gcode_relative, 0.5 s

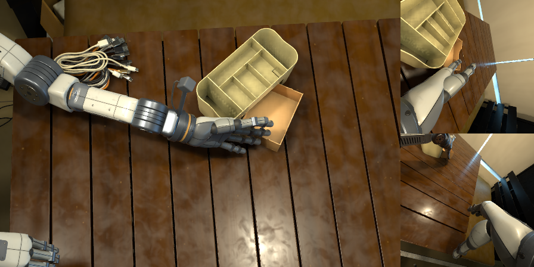R 550 -39 131, 0 0 -100, 79 62 0, 96, tips 15 -12 123, 21 106 124, 4 106 125, -13 107 122, -28 104 102. L 758 392 125, 100 -3 0, -3 -80 60, 49, tips 69 -87 87, 34 -146 93, 5 -157 98, -23 -148 93, -49 -123 83. Camera 879 44 1266, -19 26 -95, 76 65 2

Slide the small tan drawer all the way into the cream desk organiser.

T2 G91 G1 X1.4 Y2.6 Z-3.3 A0.0 B0.0 C1.0 S49.3
